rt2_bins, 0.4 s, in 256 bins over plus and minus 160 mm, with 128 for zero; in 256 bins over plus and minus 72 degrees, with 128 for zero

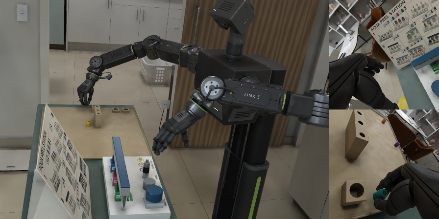R 458 -565 43, 0 0 -100, 78 62 0, 12, tips 13 25 104, 20 50 106, 5 49 104, -8 34 50, -18 33 46. L 453 343 290, 0 0 -100, -100 0 0, 81, tips 13 10 103, 18 -89 104, 3 -90 105, -11 -90 102, -24 -88 86. Base. Camera 941 1240 836, -42 -82 -39, -91 41 11

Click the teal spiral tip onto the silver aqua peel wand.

0 128 130 135 128 128 128 255 128 128 128 128 128 128 128 126 128 128 129 126 128 129 127 128 128 128 128 128 128 0 128 128 128 128 128 128 128 128 128 128 128 128 128 128 128 128 128 128
